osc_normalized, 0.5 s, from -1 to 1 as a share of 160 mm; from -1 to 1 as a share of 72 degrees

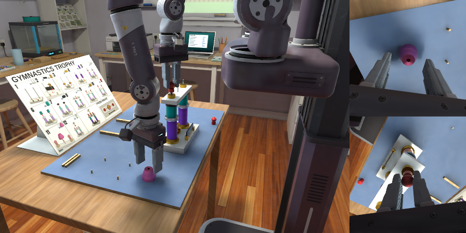R 310 55 243, 0 0 -100, 71 70 0, 22. L 311 244 61, 0 0 -100, 94 -35 1, 58. Base. Camera 41 790 471, 30 -86 -40, -94 -33 0

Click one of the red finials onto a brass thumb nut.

[-0.002, 0.000, 0.005, 0.000, -0.001, 0.000, 0.28, 0.000, 0.000, 0.000, 0.000, 0.000, 0.000, -0.24, 0.000, 0.000, 0.000]
